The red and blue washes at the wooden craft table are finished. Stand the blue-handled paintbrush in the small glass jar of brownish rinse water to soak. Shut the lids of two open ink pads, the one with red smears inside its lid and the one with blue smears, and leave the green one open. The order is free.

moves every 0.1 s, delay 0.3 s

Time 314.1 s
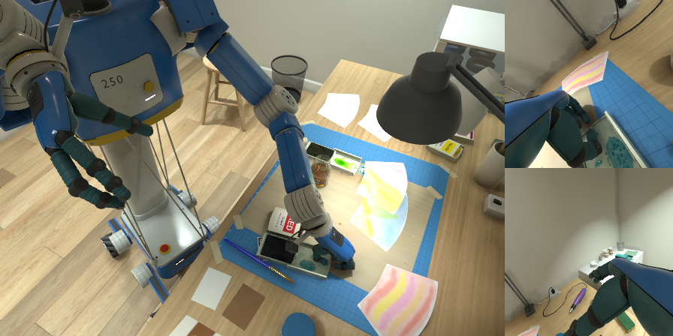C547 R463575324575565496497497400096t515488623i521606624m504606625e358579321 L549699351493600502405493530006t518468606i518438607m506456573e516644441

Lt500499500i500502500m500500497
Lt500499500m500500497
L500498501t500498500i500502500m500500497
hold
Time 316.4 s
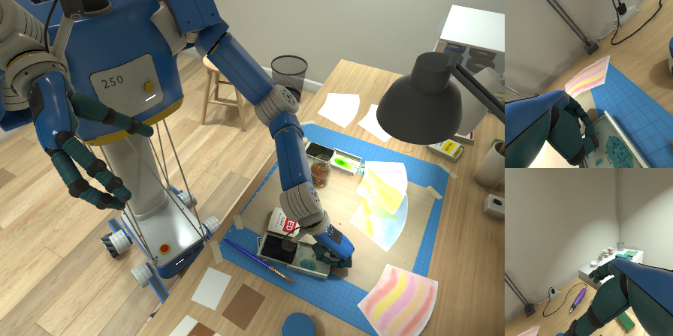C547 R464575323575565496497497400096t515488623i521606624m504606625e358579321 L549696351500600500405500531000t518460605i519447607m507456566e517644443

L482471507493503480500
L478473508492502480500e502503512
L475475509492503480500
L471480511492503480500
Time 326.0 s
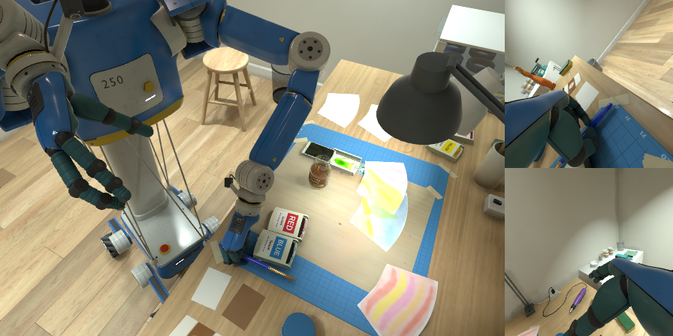C547 R464575323575565496497497400096t515488623i521606624m504606625e358579321 L492697356513599492548500588000t518463606i519444607m506456565e534606441

L511461510500490517500
L514461515500490518500
L516462519500490518500
L519462521500490518500
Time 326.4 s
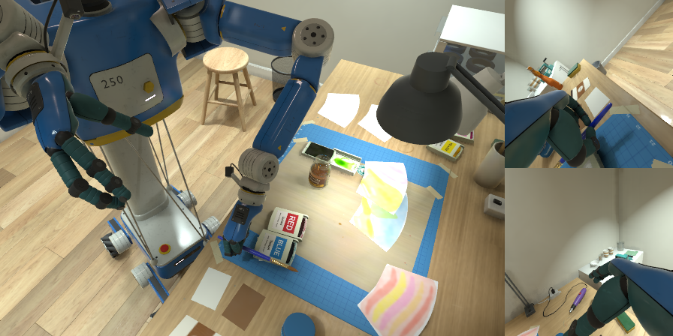C547 R463575323576565496497497400096t515488623i521606624m504606625e358579321 L493686356505600493543505590000t518463606i519444607m506455563e536598445

L522463524500489519500
L524464527500489519500
L526466530500489519500
L527467532499490518500
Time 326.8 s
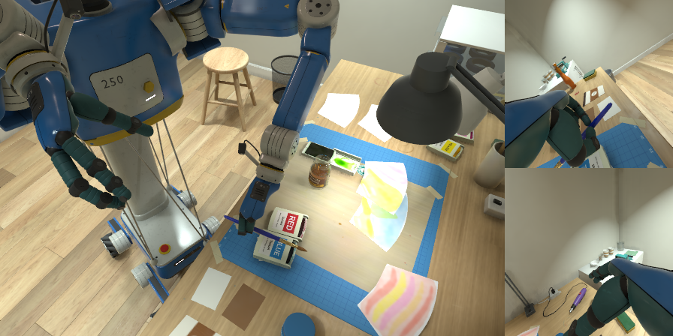C547 R464575324576565496497497400096t515488623i521606624m504606625e358579321 L498672362483598491528513595000t518463606i519444607m506455563e539587456

L528468533500490518500
L530469535500490519500
L530471535500490519500
L531473536500489519500
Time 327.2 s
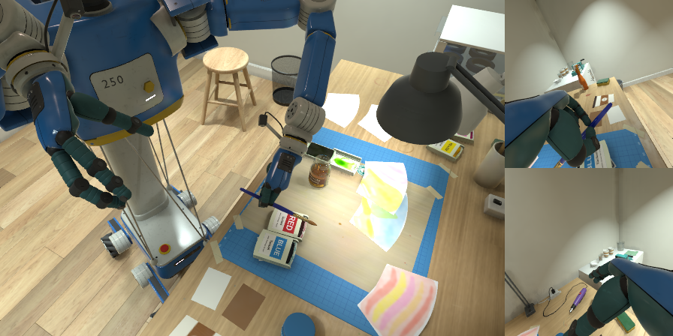C547 R464575324575565496497497400096t515488623i521606624m504606625e358579321 L507659373461591487510519598000t518463606i519444607m506455563e540590479

L530475536500489519500e486502541
L530477536500489519500e486506536
L530479535500490519500e486508532
L529480534500490519500e486505529
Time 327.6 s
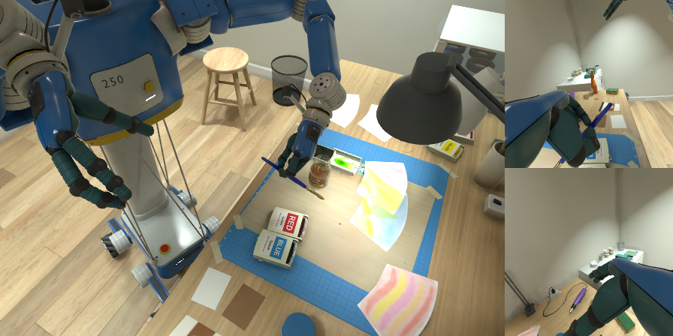C547 R464575324575565496497497400096t515488623i521606624m504606625e358579321 L518647386443580480492520598000t518463606i519444607m506455563e536591497

L527483533500490519500e486509527
L525484531500490518500e486513525
Re502501500 L523487529500490518500e486520523
L521488527499490518500e486522521
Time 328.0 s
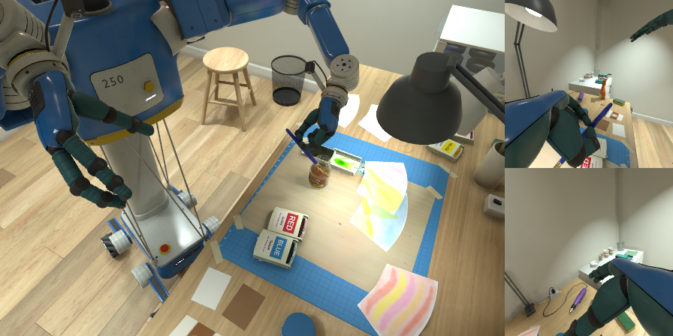C547 R464575324575566496497497400096t515488623i521606624m504606625e358580321 L529639399429564470474516595000t518463606i519444607m506455563e530592511

L518490524499489519500e486524519
L515492520500490518500e487523516
L510495515500492514500e491518510
L505496508500496508500e494513506
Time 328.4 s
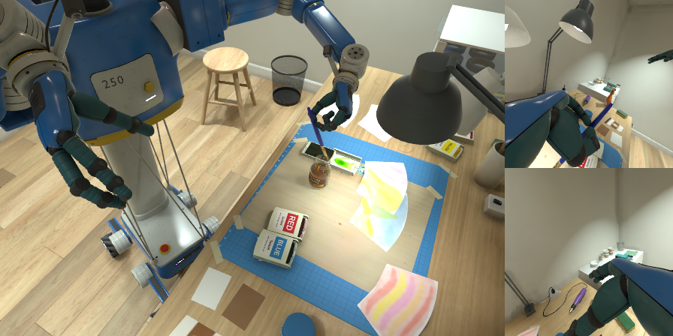C547 R464575324575566496497497400096t515488623i521606624m504606625e358580321 L538633409421546460459509591000t518463606i519444607m506455563e525598520

L501498503500498503500e497507503
hold
L499498500500500500500
L498498500
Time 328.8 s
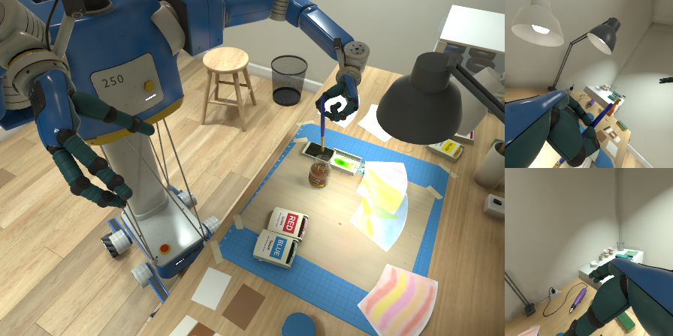C547 R464575324575566496497497400096t515488623i521606624m504606625e358579321 L543631415419531451448500586000t518463606i519444607m506455563e520605525

hold
hold
hold
L498498499
hold
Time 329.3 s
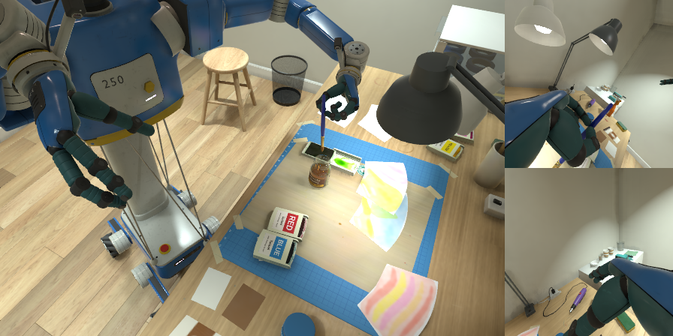C547 R464575324575566496497497400096t515488623i521606624m504606625e358580321 L543630415418530450448500585000t518463606i519444607m506455563e520605525

hold
hold
L498509499499500499500e499515498
L498520498498501498500e497530496
L498529498497501498500e495540494
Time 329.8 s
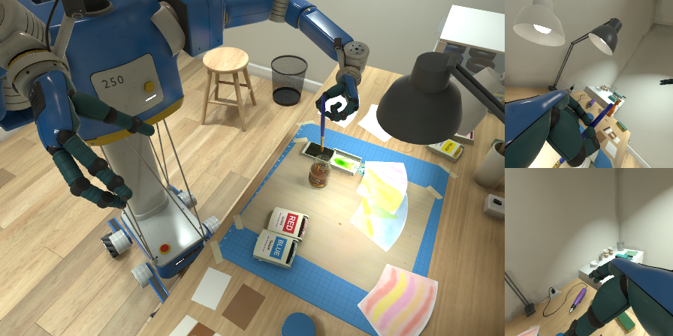C547 R464575324575566496497497400096t515488623i521606624m504606625e358580321 L543630415418530450448500585000t518463606i519444607m506455563e520605525

L499530499498501497500e494538493
L499532500500500497500e492537493
L499532500501500496500e491536492
L500532501502500496500e492531492
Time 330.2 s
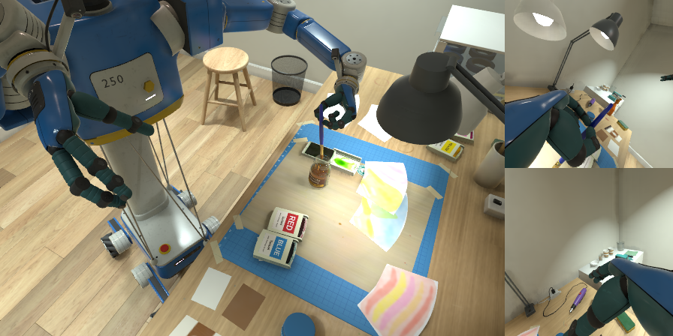C547 R464575324575566496497497400096t515488623i521606624m504606625e358579321 L542638414419530450449503586000t518463606i519444607m506455563e519614524

L500530501502500496500e494524492
L500525501502500497500
L500520501
L501516501501500499500
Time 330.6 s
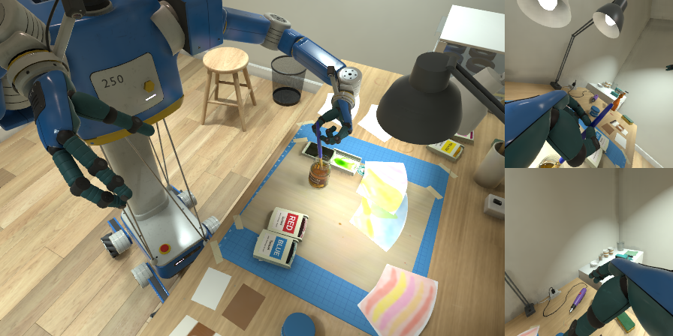C547 R464575324575566496497497400096t515488623i521606624m504606625e358579321 L543651415420534451449504586000t518463606i519444607m506455563e516628521

L501512501501500499500
L500506501
L499502501
hold
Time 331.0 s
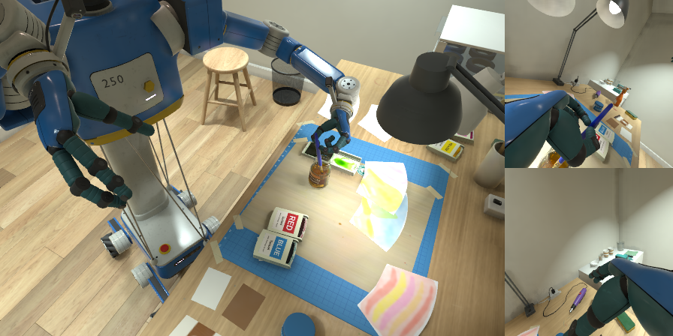C547 R464575324575566496497497400096t515488623i521606624m504606625e358579321 L543660415421537452449504586000t518463606i519444607m506455563e515633519

hold
hold
Lt500496498i501504498
Lt499500500i500501500
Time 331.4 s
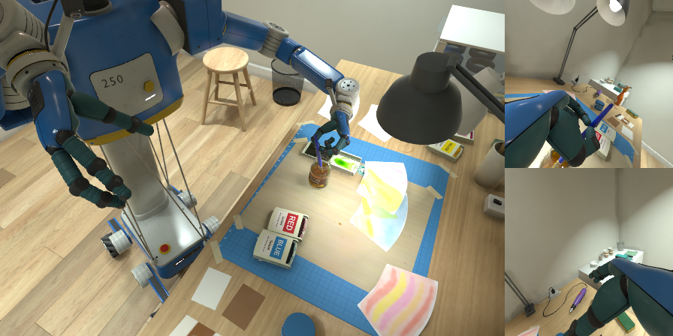C547 R464575324575565496497497400096t515488623i521606624m504606625e358579321 L544661415421537452449504586000t518463606i519444607m506455563e515633519

Lt500502500i500498500
Lt500505501i500495500
Lt500510501i499489500m500501503
Lm500501506
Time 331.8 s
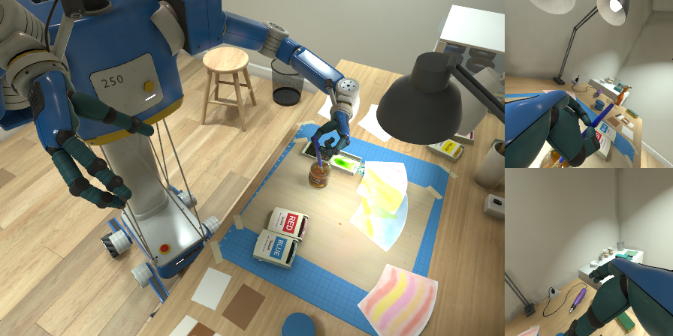C547 R464575324575566496497497400096t515488623i521606624m504606625e358579321 L544661415421538452449504586000t518464606i519444607m506455563e515633519

Lt499506501
Lt499502499m500500506
L504495504t499506500i499494500m500500505
L515491509m500501505
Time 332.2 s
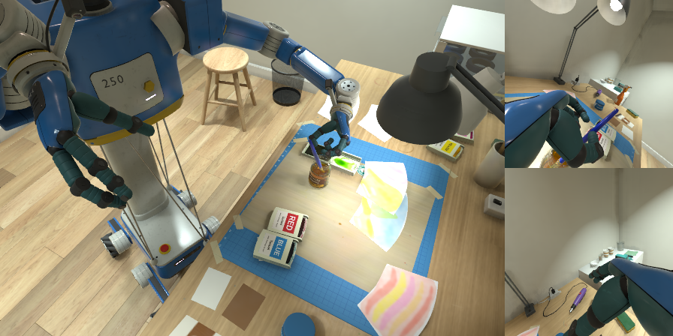C547 R464575324575566496497497400096t515488623i521606624m504606625e358579321 L544661415421537452449504586013t518473607i518434607m506456567e515633519

L525486515500500498500t499509501i499491500
L531483518501500497500t498506500
L532481520503500495500t498508504i498491506e513481497
L533481520504500494500t499507505i499493507e513478497
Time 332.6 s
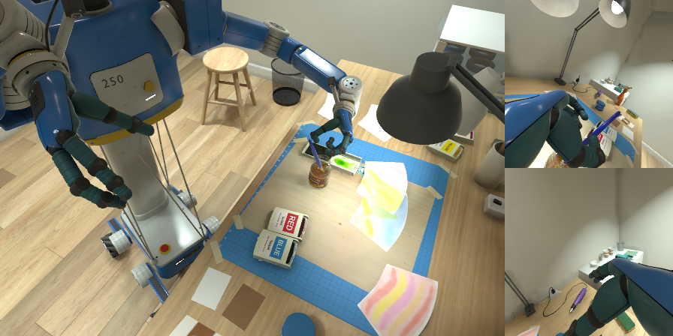C547 R464575324575565496497497400096t515488623i521606624m504606625e358579321 L547659417421537452449504586021t517478607i517428607m506456573e515633519

L534479521505500492500t500506507i499492510
L535479522506500490500t500507510i500493510
L535478522506500489500t500506509i500493509
L536478522506500489500t502509509i500493506
